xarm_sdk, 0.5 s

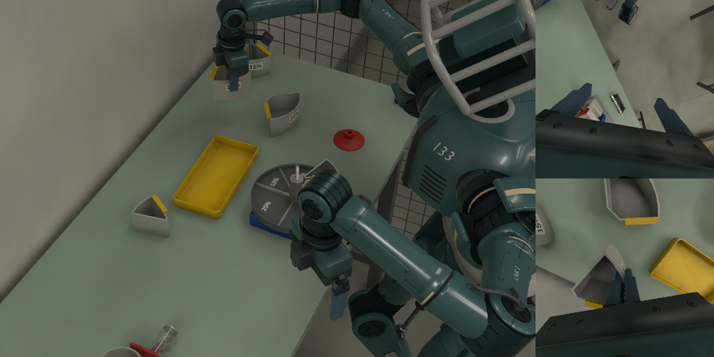R 445 -509 128, 1 0 -100, -20 98 0, 3. L 401 298 346, 0 -1 -100, -33 94 -1, 110. Base. Camera 610 1084 1390, -11 -70 -71, -99 15 1
right.set_servo_cartesian([444.9, -508.8, 127.7, -179.9, 0.3, -168.3])
right.set_gripper_position(27)
left.set_servo_cartesian([401.2, 298.4, 346.4, -179.5, -0.1, -160.5])
left.set_gripper_position(850)
base.move(0.0, 0.0, 0.0)

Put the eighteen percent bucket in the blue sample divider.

right.set_servo_cartesian([403.6, -436.3, 155.9, -180.3, -0.1, -123.8])
right.set_gripper_position(0)
left.set_servo_cartesian([401.1, 298.6, 346.4, -179.5, -0.1, -160.5])
